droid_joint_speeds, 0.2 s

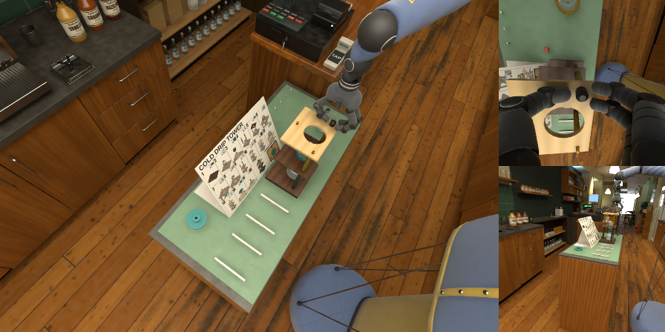R joints 118 51 -127 122 -71 12 -23, 611 -325 1181, -10 0 -99, -99 1 10, 30, tips 0 -29 159, 15 24 160, -15 24 160. Torso joints 927. Base. Camera 583 354 1910, 21 -43 -88, -83 -56 8

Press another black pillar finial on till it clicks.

[0.00, 0.00, 0.00, 0.00, 0.00, 0.00, 0.00, 0.79, 0.000, 0.020, -0.004, 0.000, -0.010, 0.000, 0.000, -0.011, 0.000, 0.000, 0.000, 0.000, 0.00]
